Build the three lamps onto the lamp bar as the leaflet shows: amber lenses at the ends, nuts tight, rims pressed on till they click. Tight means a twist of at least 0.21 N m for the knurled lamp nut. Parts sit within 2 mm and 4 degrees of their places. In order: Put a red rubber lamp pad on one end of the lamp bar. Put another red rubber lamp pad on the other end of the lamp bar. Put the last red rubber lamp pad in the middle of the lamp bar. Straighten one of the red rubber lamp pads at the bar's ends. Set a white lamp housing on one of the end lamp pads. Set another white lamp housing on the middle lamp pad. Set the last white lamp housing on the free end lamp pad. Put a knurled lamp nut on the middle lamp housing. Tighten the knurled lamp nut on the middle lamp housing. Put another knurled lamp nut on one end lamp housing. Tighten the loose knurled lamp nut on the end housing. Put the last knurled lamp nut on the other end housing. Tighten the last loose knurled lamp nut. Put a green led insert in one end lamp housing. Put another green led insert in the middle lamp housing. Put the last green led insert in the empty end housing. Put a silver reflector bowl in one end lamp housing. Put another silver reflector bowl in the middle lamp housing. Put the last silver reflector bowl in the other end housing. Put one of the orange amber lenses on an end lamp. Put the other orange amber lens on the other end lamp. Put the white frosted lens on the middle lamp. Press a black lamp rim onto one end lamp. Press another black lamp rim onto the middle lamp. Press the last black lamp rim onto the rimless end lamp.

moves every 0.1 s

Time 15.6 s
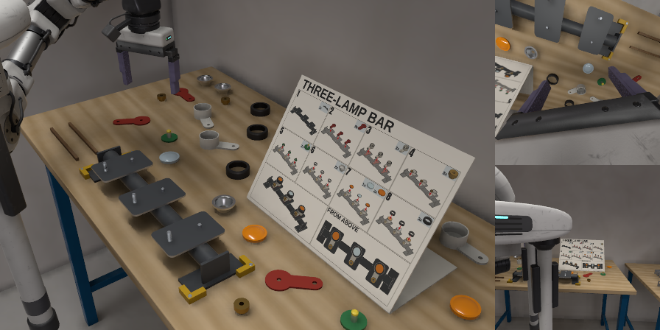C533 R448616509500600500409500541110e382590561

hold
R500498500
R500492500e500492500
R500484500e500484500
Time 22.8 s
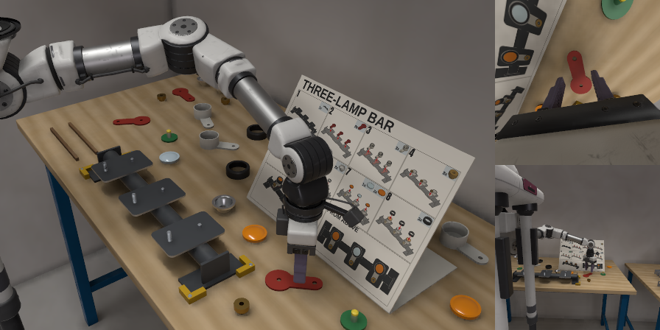C533 R525669425500600500488500401050e471587494

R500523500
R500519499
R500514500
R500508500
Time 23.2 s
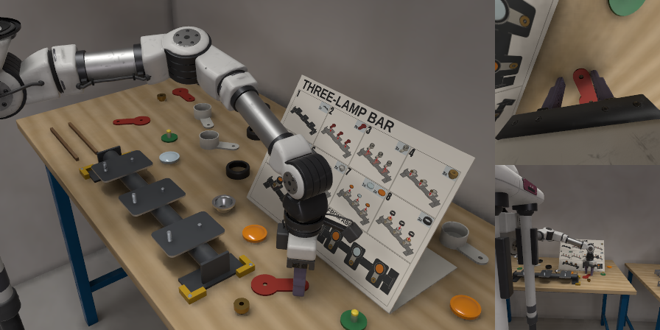C533 R525676425499600500487500401050e471592494

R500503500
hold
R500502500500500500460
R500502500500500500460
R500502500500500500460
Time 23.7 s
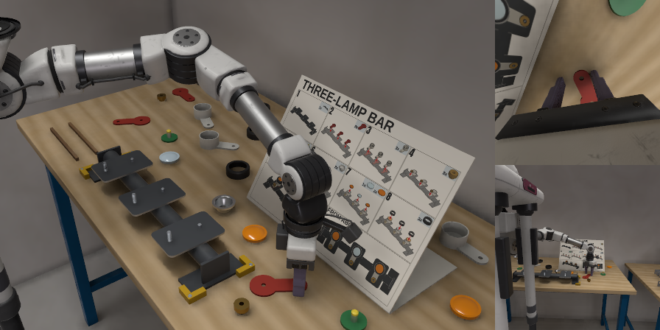C533 R525676425500600500487500401050e472592493

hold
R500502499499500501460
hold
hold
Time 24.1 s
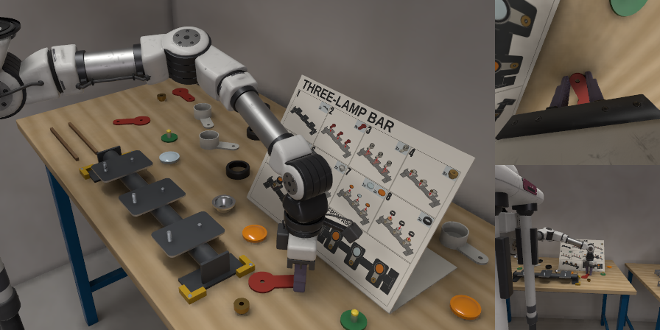C533 R525676425500600500487500401030e472592493

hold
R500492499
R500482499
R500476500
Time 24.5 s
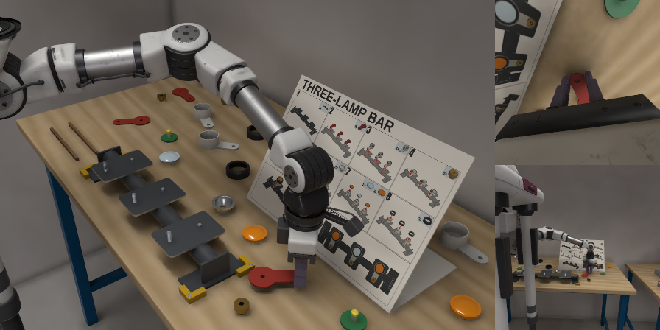C533 R525671425500600500487500401030e471590494

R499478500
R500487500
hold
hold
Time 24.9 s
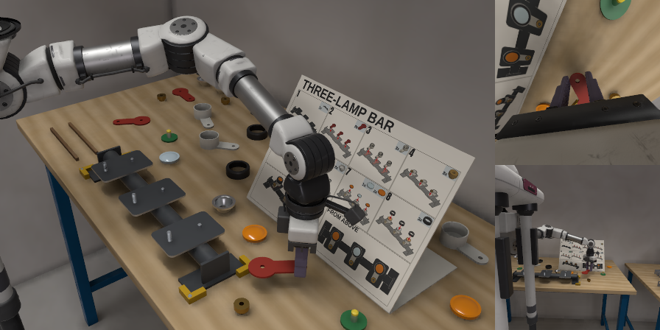C533 R525667425499600500487500401030e471587494

hold
R494496502500506500500
R487492503500513500500
R481488504500520500500
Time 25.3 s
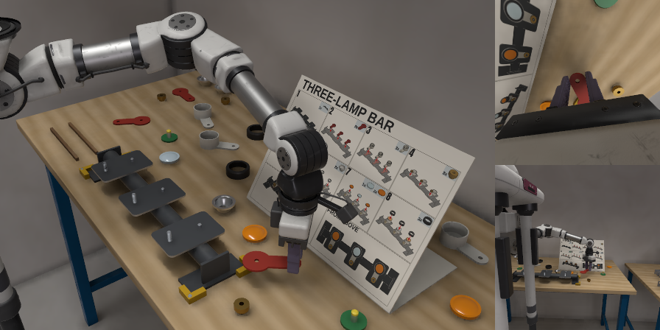C533 R521665426500600500474500403030e470586497

R476486505500526500500
R473483506500532500500
R471482507500536500500
R470482507500538500500
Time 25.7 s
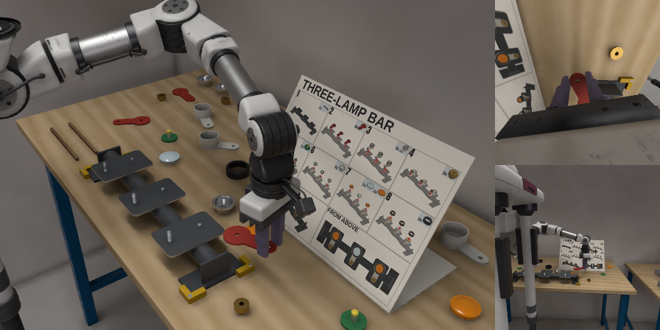C533 R509657428501600500431501427030e467581505

R471484506500538501500
R471484506500538501500
R471484506500538501500
R471485507500538501500
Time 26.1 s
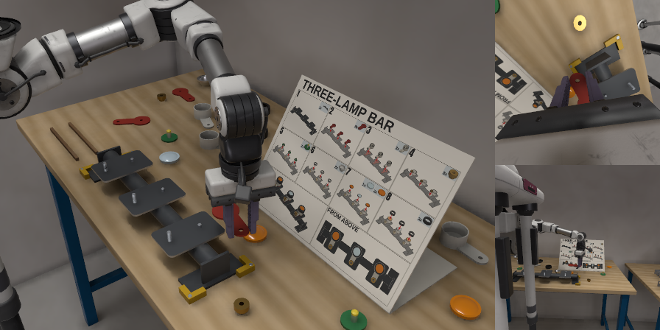C533 R497650431500600500403500477030e463577512

R470486507500538501500
R468488507500538500500
R466490508500538500500
R463493509500538500500
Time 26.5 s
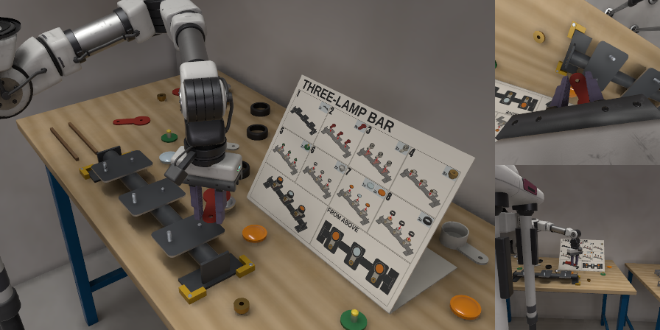C533 R482645434500600500406500534030e458576519

R461498509500537501500
R462505508500533501500
R466511507500528501500
R474515506500522500500
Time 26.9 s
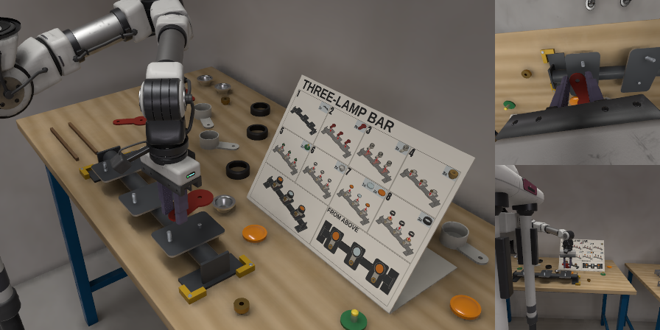C533 R467648437500600500432500573030e455578526

R482518504500516500500
R490517502500509501500
R497514501500504500500
R499508500
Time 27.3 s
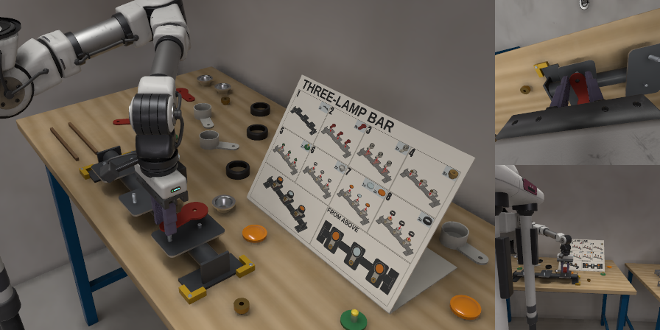C533 R463655438500600500441500581030e455581527

R500503500500500500500
hold
R500500500
hold
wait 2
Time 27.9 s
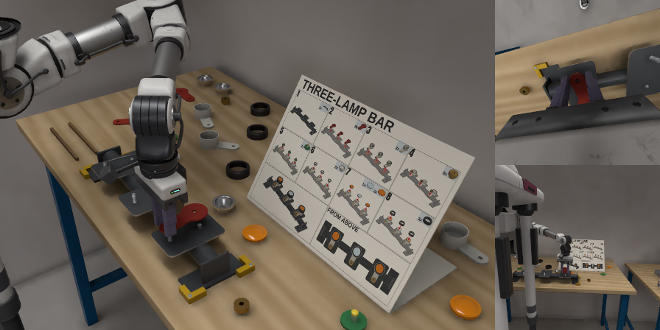C533 R463655438500600500441500581030e455582527

R501500500498500504500
R501500499495500507500
R501500499493500509500
R500500500494500509500
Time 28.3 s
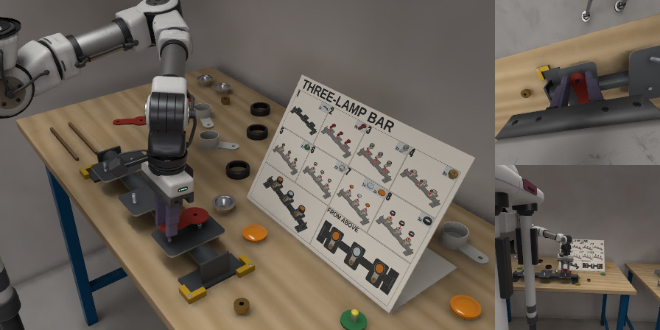C533 R463655438489599493441500581030e454586530

R500500500494500509500
R501500500494500508500
R501500500494499508500
R500500500494500508500
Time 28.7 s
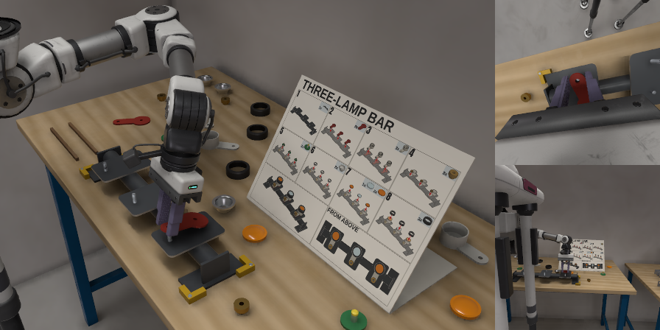C533 R463655438477596484441500581030e451592534

R500501500497500505500
R500503500499500502500
R500505500
R500506500
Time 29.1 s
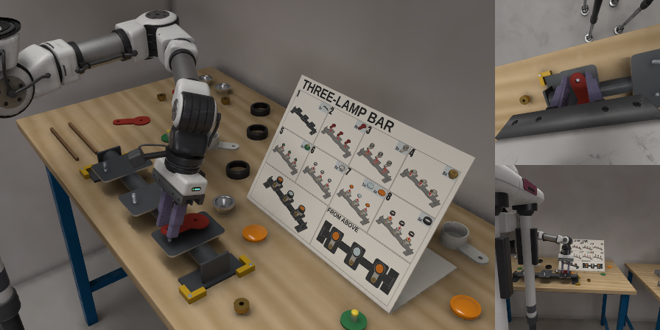C533 R463657438474595482441500581030e451595534

R500504500
hold
hold
R500502500
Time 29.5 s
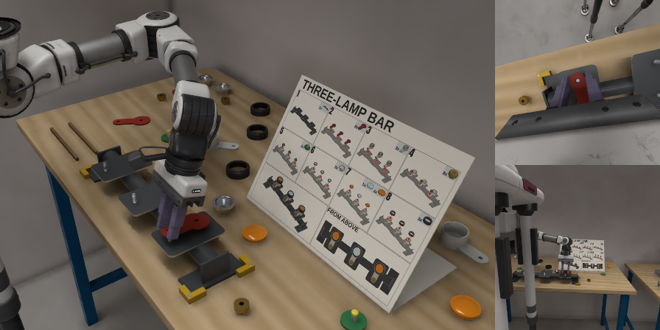C533 R463657438474595482441500581030e451596534

R500505500
R500507500
R500509500
R500508500
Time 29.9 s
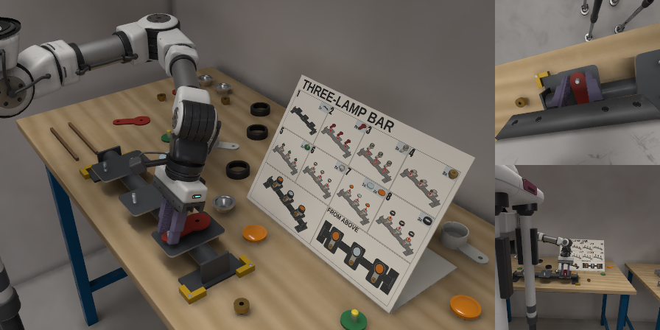C533 R463661438474595482441499581029e451597534

R501506500
hold
R500502499
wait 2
R500502500500500500516
hold
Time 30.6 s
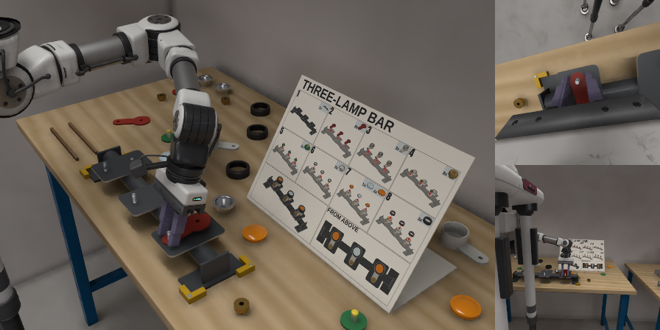C533 R463661438474595482441499581029e451598534

hold
hold
hold
hold
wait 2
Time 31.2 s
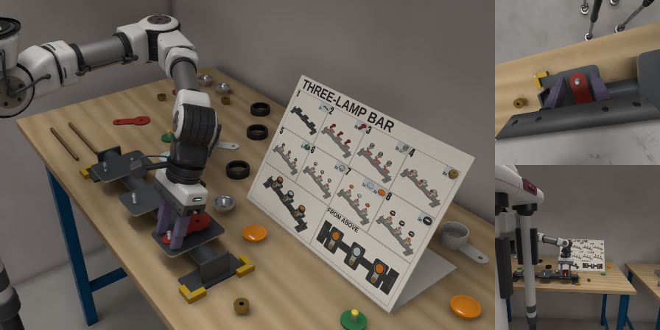C533 R463662438474595482441499581045e451598534

R500491499
R500481500500500499505
R500475506501498499500
R499475513501497499500
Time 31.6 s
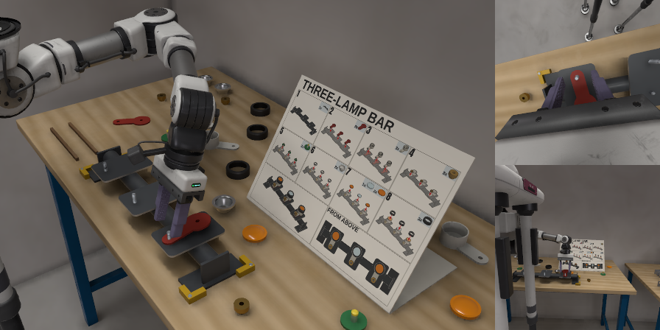C533 R463654439476595482440499580050e450594535

R499478525501496499500
R498483536501494499500
R498488545502492499500
R497492550502491498500
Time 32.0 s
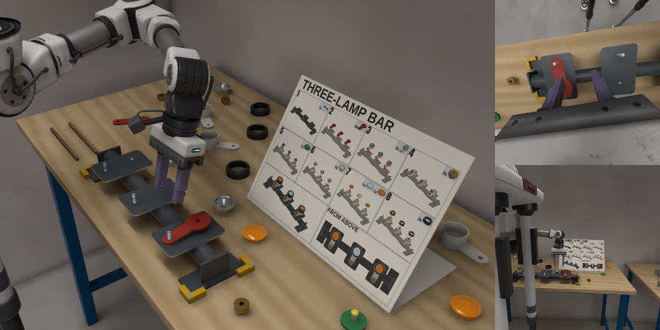C533 R462647456480596482432500573050e437589546

R497496552502490498500
R497498552502489499500
R498499551502489499500
R498500552502488499500
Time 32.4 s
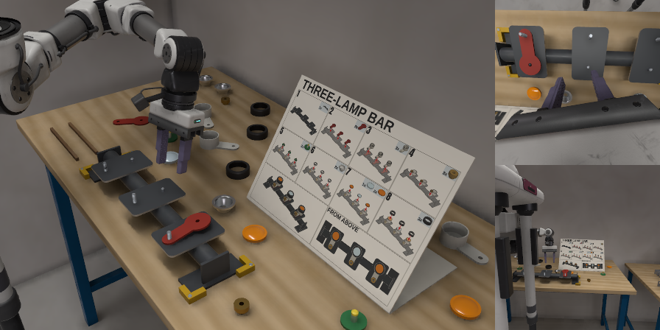C533 R461646479485597481421500561050e415588558

R498501552502488499500
R498502552502487499500
R498503552503486499500
R498503552503486499500
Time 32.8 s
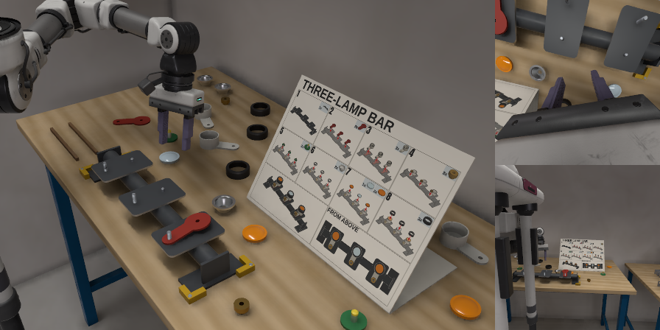C533 R460647502491598482410499544050e393589564

R497502552503486499500
R497502552503486499500
R498503552503486499500
R498504553503485499500
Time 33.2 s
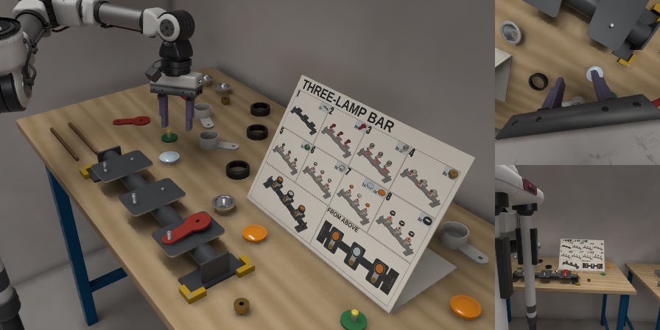C533 R458648525496599484403500523050e376589564

R498504553503485499500
R498504553502485500500
R498504553503485500500
R497504552503486500500
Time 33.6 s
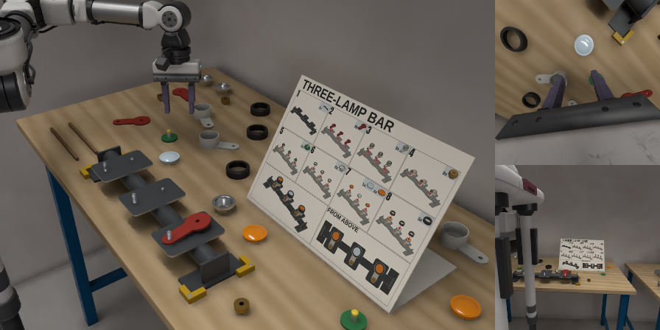C533 R456649548499599487400499501050e367589563

R497504552503486500500
R497505553503486500500
R497505553503486500500
R497505553503486500500
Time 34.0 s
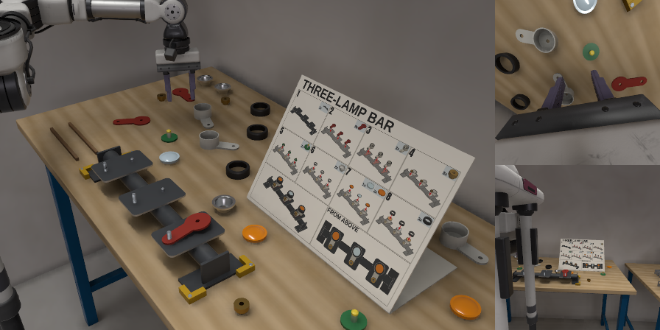C533 R454651571501600490402499479050e364590562

R497505553503487500500
R498506553503488501500
R498506552503488501500
R497507552503488501500
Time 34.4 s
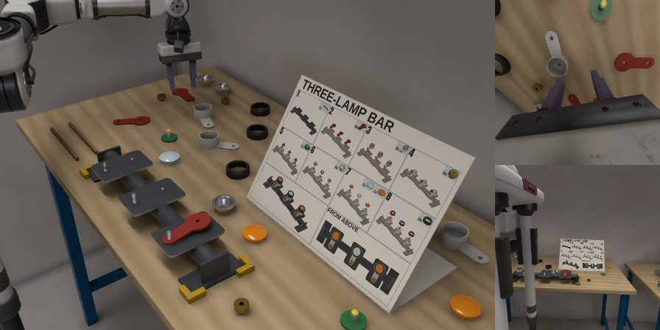C533 R453654594502600494408499461050e367591563

R497508552503489501500
R497510552503490501500
R498513549503491501500
R498516544503493501500
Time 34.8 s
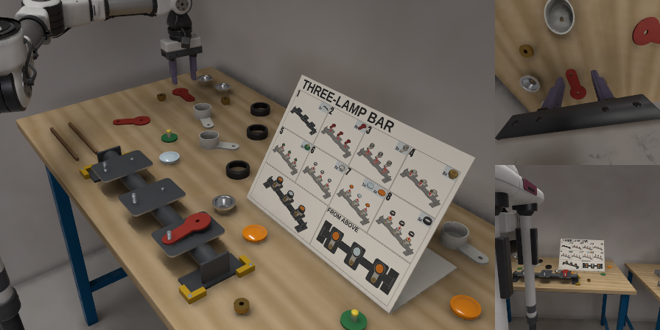C533 R451659616501600497414499448050e376594564

R499518534503494500500
R499519525502496500500
R500518514502497501500
R501514506
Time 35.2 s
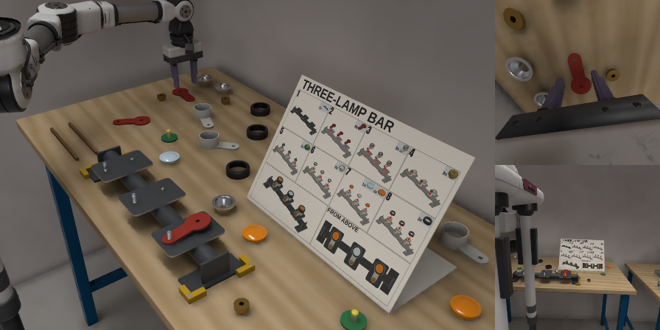C533 R450667625500600500418499443050e383598565

R500507502501499500500
R500502500
hold
hold
hold
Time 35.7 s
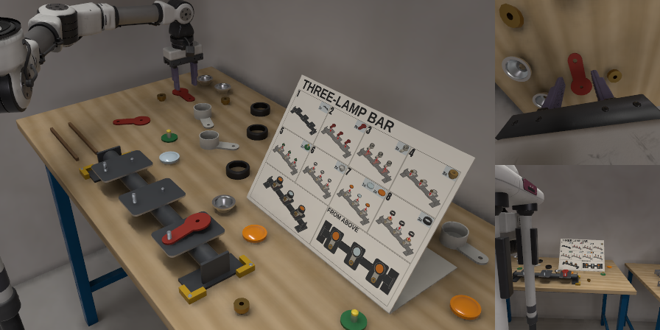C533 R450668625500600500418500443050e384599565

hold
hold
R500507501
R499513502
R498516502500501500500
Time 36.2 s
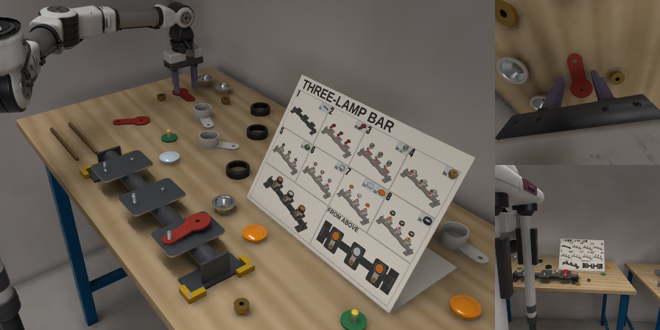C533 R450671626500600500418500443050e384601564

R499516502
R500514501
R500510500
R499505500
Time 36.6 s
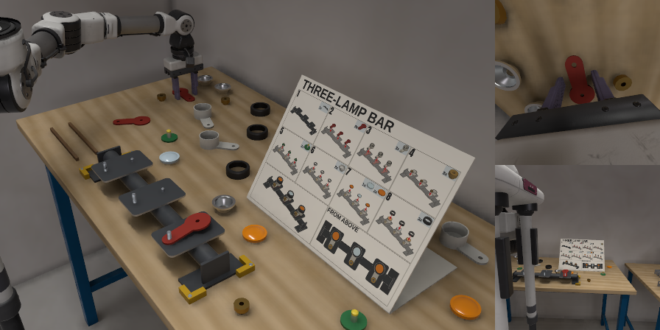C533 R450676626500600500418500443050e385604564

hold
R500502500500500500460
R500502500500500500460
R499502500500500500460
R500502500500500500460
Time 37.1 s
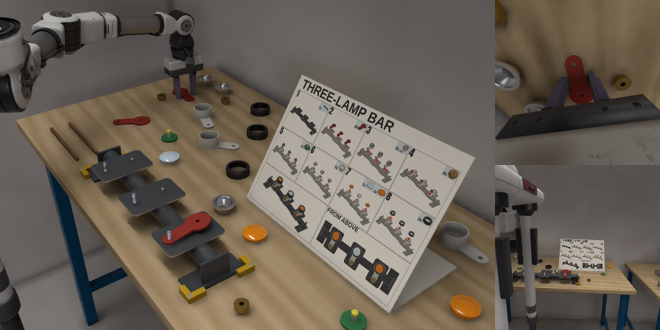C533 R449676626499600500418500443034e385604564

R501502501500500499467
hold
R500502500500500500500
hold
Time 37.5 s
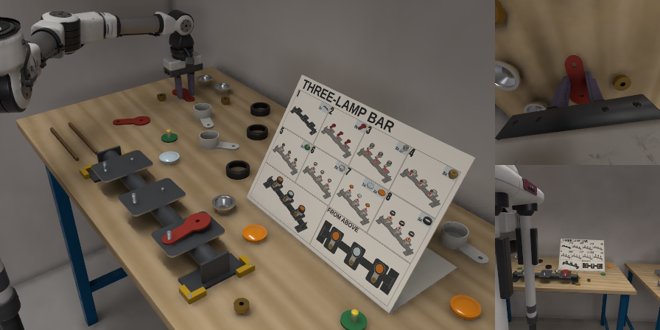C533 R449676626500600500418500443029e385604564

hold
hold
hold
R500492500
R500482500
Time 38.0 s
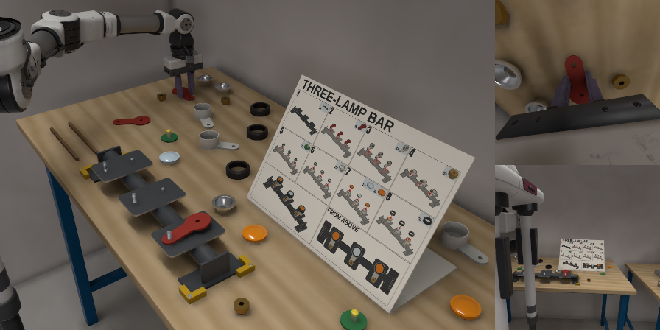C533 R449674626500600500418500443029e384603564

R500476501
R501478500
R500487500
R500496500
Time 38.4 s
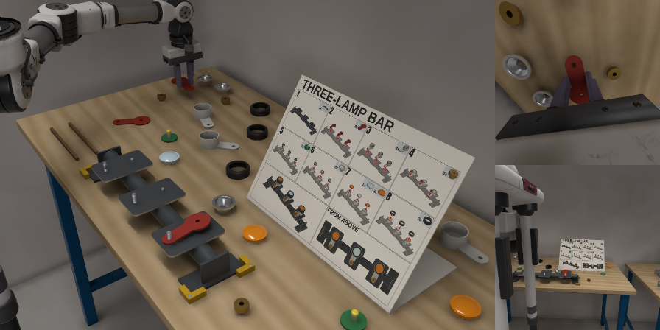C533 R449667626500600500418500443029e384599565

R500500500
hold
hold
B494495500
B483487500
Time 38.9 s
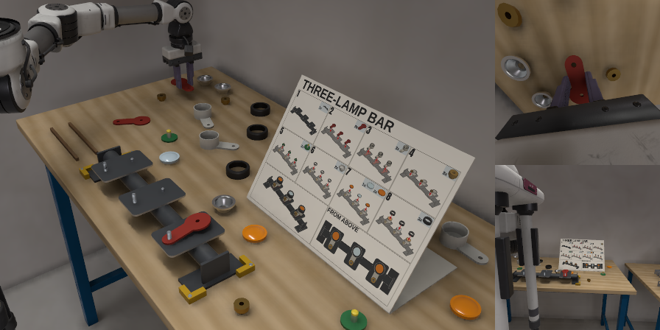C533 R449668624500600500418499443029e383599564

B471478501
B462471501
B456467500
B453465500
